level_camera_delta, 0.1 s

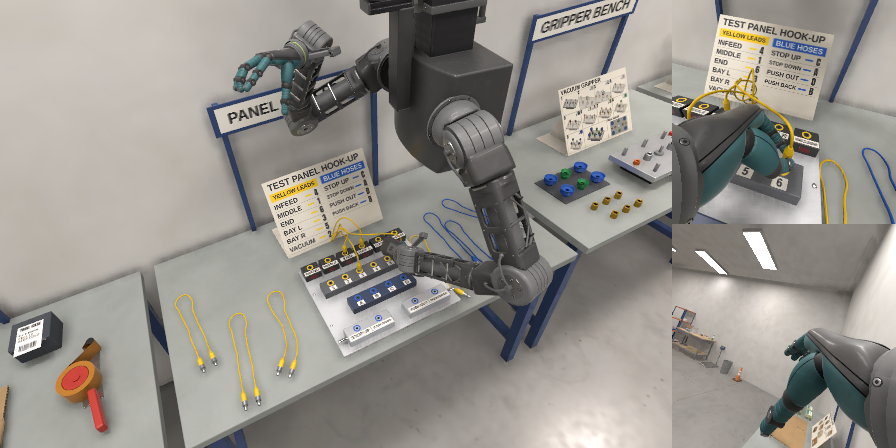R -184 373 818, -30 65 -70, -53 -72 -44, 96, tips 15 -12 123, 21 106 124, 4 106 125, -13 107 122. L 139 1031 978, 37 74 57, 82 3 -57, 2, tips 16 -35 124, 16 -58 125, 7 -45 63, -10 -43 56. Base. Camera 1109, -6 68 73, 100 9 0

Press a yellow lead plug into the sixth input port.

R500500500 L501505499500500500498t500480493i504521491m500500500r500500500 B500500500
